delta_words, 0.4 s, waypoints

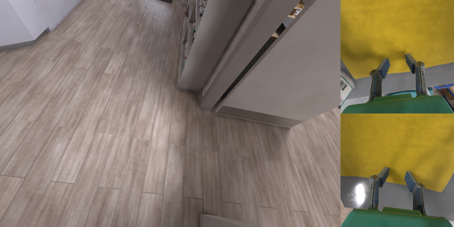R 3748 505 852, 0 100 0, 99 0 -13, 40. L 3778 506 1078, 0 100 0, -99 0 13, 40. Base. Camera 853, 16 85 50, 98 -19 0

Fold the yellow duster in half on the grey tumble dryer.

R left 1 down 16 away 1 tipaway 0 close 10 L left 1 down 16 away 2 ccw 1 close 10 B500500500
